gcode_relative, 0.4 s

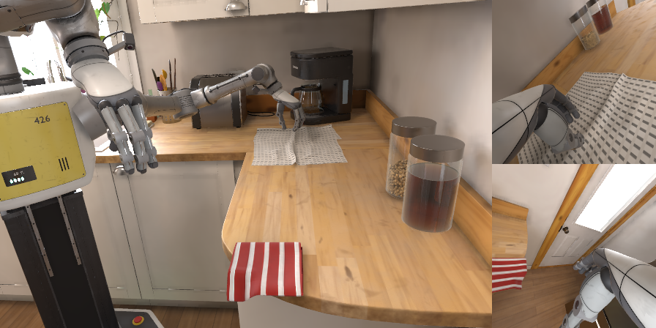R 593 98 308, 0 0 -100, 100 0 0, 104, tips 9 -10 133, 25 112 135, 7 113 135, -11 113 131. L 160 875 80, -1 1 -100, -91 -41 0, 29, tips 15 -28 135, 25 -73 135, 6 -74 135, -11 -74 131. Camera 1133 -75 492, -74 55 -38, 62 78 -7

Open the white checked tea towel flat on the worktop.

T1 G91 G1 X0.0 Y-0.2 Z0.0
T2 G91 G1 X65.8 Y-58.4 Z-8.5 A0.3 B-0.1 C-14.8 S29.6
